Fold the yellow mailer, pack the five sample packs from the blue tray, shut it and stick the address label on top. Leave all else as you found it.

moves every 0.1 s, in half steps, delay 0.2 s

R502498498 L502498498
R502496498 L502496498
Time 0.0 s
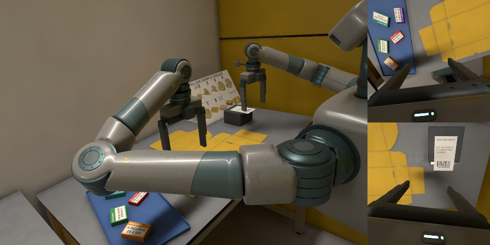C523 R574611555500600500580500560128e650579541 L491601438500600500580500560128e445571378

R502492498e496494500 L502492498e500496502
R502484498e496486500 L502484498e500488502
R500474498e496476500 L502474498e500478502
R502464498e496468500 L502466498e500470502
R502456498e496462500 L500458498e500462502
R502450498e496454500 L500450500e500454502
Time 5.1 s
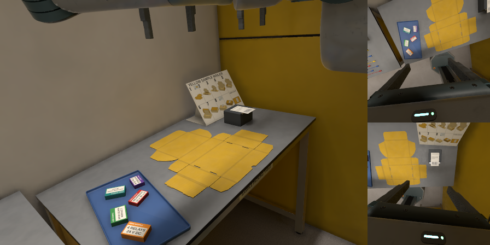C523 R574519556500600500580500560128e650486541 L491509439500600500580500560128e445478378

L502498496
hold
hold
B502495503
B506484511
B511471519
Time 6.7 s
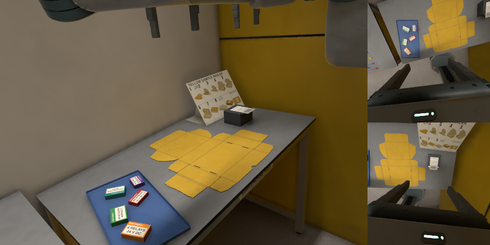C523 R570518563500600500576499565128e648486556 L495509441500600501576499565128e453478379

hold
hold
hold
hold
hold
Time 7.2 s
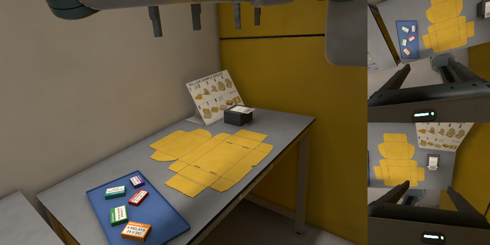C523 R571519565500600500576500564128e648486556 L496509444500600500576500565128e454478380

hold
L506500500500498498500
L512500497500496496500
L518502497500494492500
L526504499499490488500
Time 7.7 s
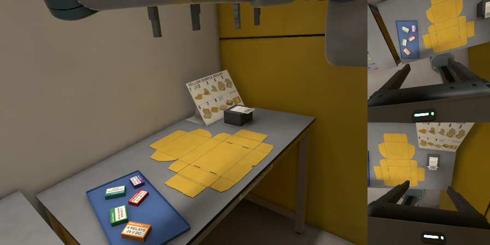C523 R571519565500600500576500565128e648486556 L496509443500600500576500565128e454478380

L534508501499486484500
L540508500499482480500e500506494
L548508500499478476500e500510492
L556506500497474472500e500506490
L564504499495468466500e499512488
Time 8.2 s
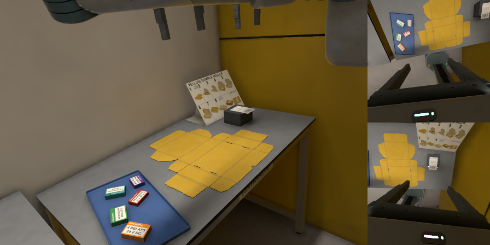C523 R571519565500600500576500565128e648486556 L501510444509600500570494571128e453480379

L570500501492464462500e499514488
L576496503490460458500e499520484
L580490504486458455500e497520484
L584482506482454451500e499520486
L586472508476450447500e499520486
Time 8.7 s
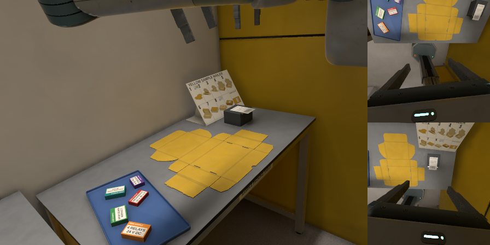C523 R571519565500600500576500565128e648486556 L514511444533594501549483586128e453482376

L587462510469446443500e499522482
L585454514463442440500e499524478
L579444521457440436500e501522480
L571434529451438432500
L560422537445436430500
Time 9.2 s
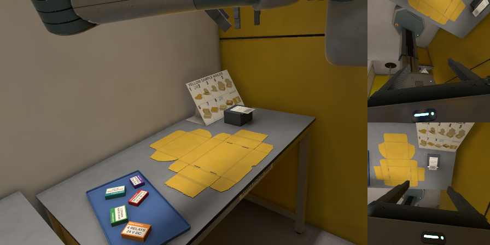C523 R571519565500600500576500565128e648486556 L532506446565576503507489599128e453485373

L548418544437436427500
L530412553431436423500
L513410564424438419500
L491412572420440413500
L472418581414442410500
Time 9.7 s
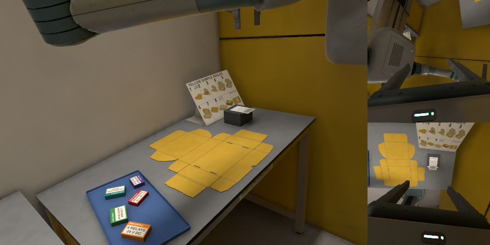C523 R571519565500600500576500565128e648486556 L544490454591539516468538587128e453489368

L448430588410444406500
L428444595408446404500
L408464598408448400500
L388484597407450396500
L372508594407452390500
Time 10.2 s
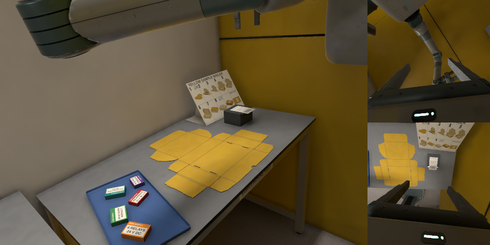C523 R571519565500600500576500565128e648485556 L537474472589497545488595529128e454494361

L360534588407454388500
L351562579409454384500
L349588567413454384500
L348614549417452382500
L353636530419450383500
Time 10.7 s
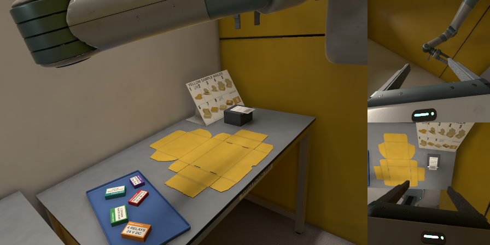C523 R571519565500600500576500565128e648485556 L510476492556482581562573473128e455496354

L362658510423448383500e507518474
L378678495425446389500e505516480
L403694486432444401500e506530498
L437698485437448423500e505540516
L465698482440454447500e503548530
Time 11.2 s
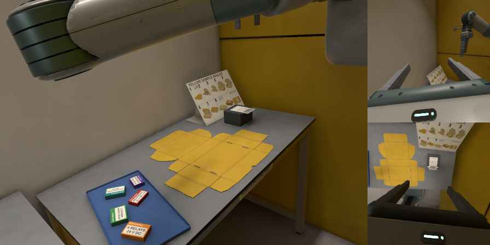C523 R571519565500600500576500565128e648486556 L479506499516507599597482486128e457500348

L479694477440462465500e504552540
L484692465439468477500e504548540
L490688452439474483500e506548540
L497680438439480487500e506542538
L509670430439486489500e508544538
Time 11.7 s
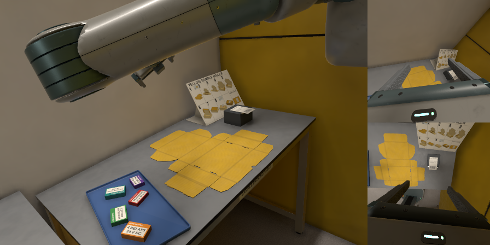C523 R571519565500600500576500565128e648486556 L469548495494548588579448533128e458510352

L517654421439490489500e508540536
L526638419441492489500e509542534
L532624415445494488500e511540532
L536608414450498490500e511538530
L538594416452500490500e511536528
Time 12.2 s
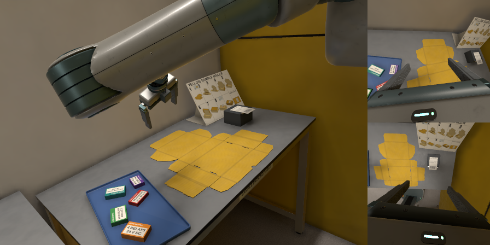C523 R571519565500600500576500565128e648486556 L470584480492581558569463562128e460519358

L539578420456502490500e511534526
L539566426460502490500e511530524
L537554432466502491500e509526522
L535544438470502491500e509522518
L532536447474502493500e507520518
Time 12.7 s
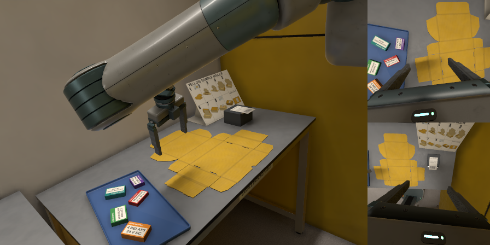C523 R571519565500600500576500565128e648486556 L478604463498596528567481572128e463526362

L526526455478502493500e507516516
L520520463482502495500e507514514
L515512473486502497500
L511508481
L508504490496502498500
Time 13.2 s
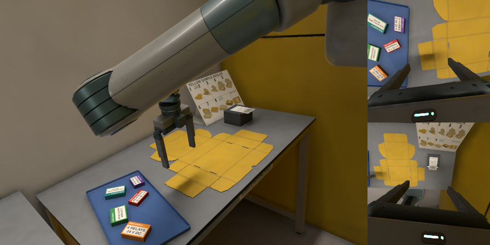C523 R571519565500600500576500565128e648486556 L484612452504600509567491573128e464530364

hold
hold
hold
hold
hold
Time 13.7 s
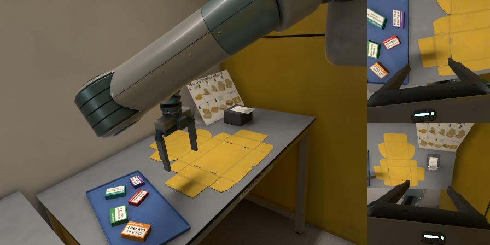C523 R571519565500600500576500565128e648486556 L485613450505600505568493573128e464531365

L502496498
hold
L502496498
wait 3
R500500494498500502500
R496504490496502502500
R489510484494504506500
R483516477490506508500e498510500
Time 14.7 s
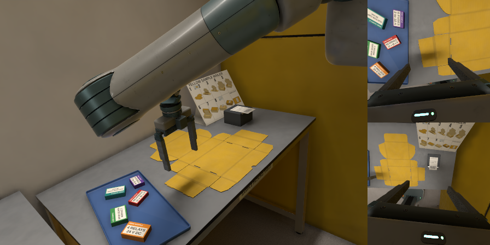C523 R571519565500600499576501564128e648486556 L485613450505600505568493573128e464530365

R477522467486508511500e502512500
R472526459481512513500e502514500
R466526451477514515500e504524498
R462530444471518517500e508528498
R457528436467522517500e506530498
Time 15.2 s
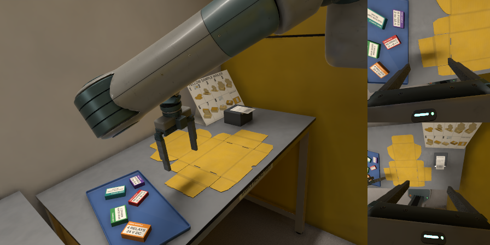C523 R566523559493599490580512559128e649488556 L485613450505600505568493573128e464531364

R453528428463526518500e510532498
R448522420457530518500e510532498
R444516414451534518500e512538495
R444510412445538516500e514540495
R442502412439542515500e516546493
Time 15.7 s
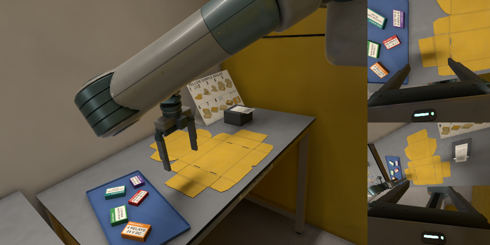C523 R556529545477592468586535538128e651494555 L485613450505600505568493573128e464531365

R442492414430546511500e520544493
R440482419424550509500e524548491
R441472429418554504500e524546491
R439464443414556500500e524550489
R440458461408558494500e523550487
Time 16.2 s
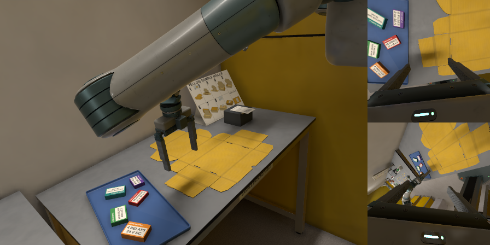C523 R543529527454567441586549488128e655502554 L485613450505600505568493573128e464531365

R441458481401560490500e527552485
R444460502395562485500e527548485
R447468524389564481500e531552483
R450480548385564475500e531552481
R455496570381564471500e531552479
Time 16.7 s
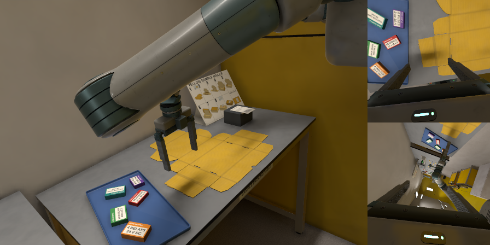C523 R530521521429525435569512429128e661512552 L485613450505600505568493573128e464531365

R460512586374564467500e527548479
R464534596366562466500e521548479
R470554599362560464500e515546479
R476574599360556464500
R484590595360554464500
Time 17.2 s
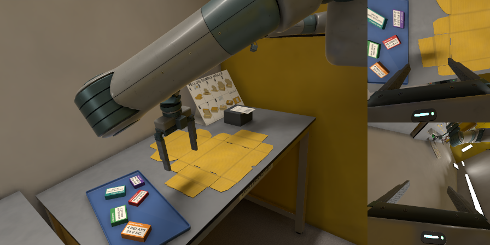C523 R520522538406497466526430433128e668521548 L485613450505600505568493573128e464531365

R494610588362556466500
R504628582364558466500
R515646571366560466500e493532486
R527658559372562466500e490524490
R540666542380564463500e486520493
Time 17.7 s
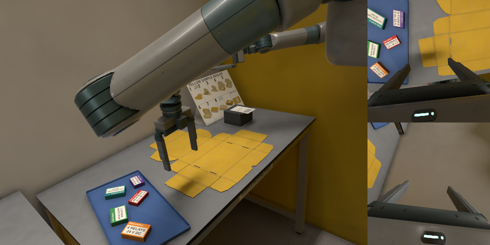C523 R518544557401509506493403525128e670529544 L485613450505600505568493573128e464531365

R551666526390564463500e484514495
R562662507398564460500e482512497
R570652491408562460500e478506501
R573636479418558458500e476502503
R577618471430554457500e472498505
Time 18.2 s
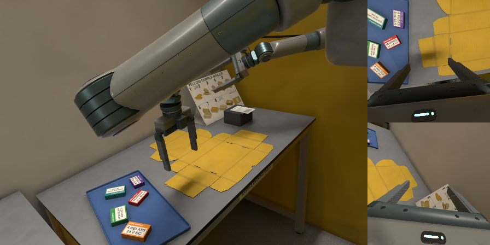C523 R527579565417549526504458591128e668533542 L485613450505600505568493573128e464530365

R579602467438548455500e470494507
R580586460446544456500e470492507
R578570457452540456500e470490509
R576556455458536458500e470490507
R574542453464532460500e470492507
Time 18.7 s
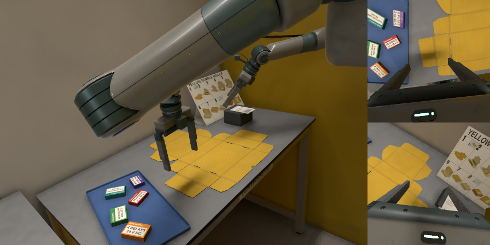C523 R544603559446582520534499594128e664533543 L485613450505600505568493573128e464531365

R572532455468530461500e472492507
R568524455472526463500e474492507
R562516459477522467500e476492505
R554510462479518471500e478492505
R549504466483516475500
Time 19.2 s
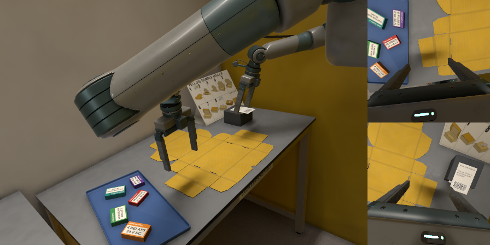C523 R559612549475597506556509582128e660532544 L485613450505600505568493573128e464531365

R541502470485514477500
R535500474489510480500
R525498481491508484500
R519498487
hold
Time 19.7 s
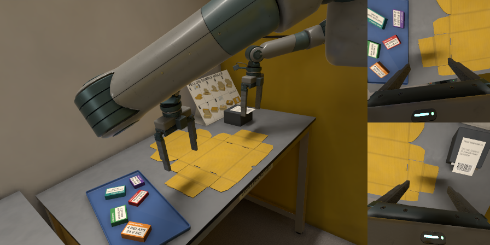C523 R568613542492600497566508574128e657531545 L485613450505600505568493573128e464531365

hold
hold
R502498498
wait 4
R504498498
hold
hold
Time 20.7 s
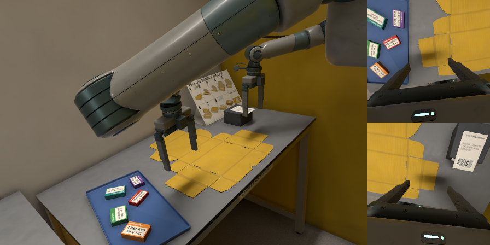C523 R569613541495600495568507573128e657531545 L485613450505600505568493573128e464531365

hold
R498530502500500498476 L498532502498500502476
R494564504502500496460 L494566506498500502460
R492592506502502496460 L492592508496500502467
R490594506502500498485 L490592508
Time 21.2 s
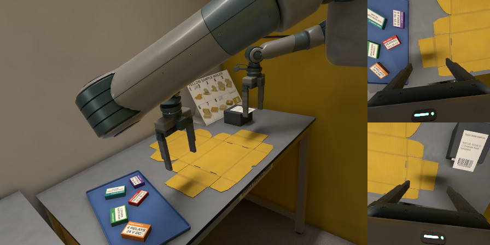C523 R569615541495600495568507573110e657531545 L485615450504600505568493573098e465531365

R494566506 L494566504498500504500
R498532502502500500500 L498534500
L502508498
R502498498
hold
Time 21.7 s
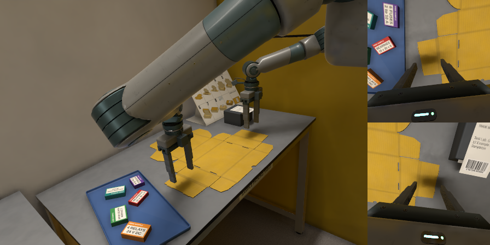C523 R568630543497600496568505573080e652538541 L483630452503600503568496573080e468539369

hold
R498520496e488504497 L502518502
R498540494 L502538502
R496556492 L504556502
R498558494 L504558504
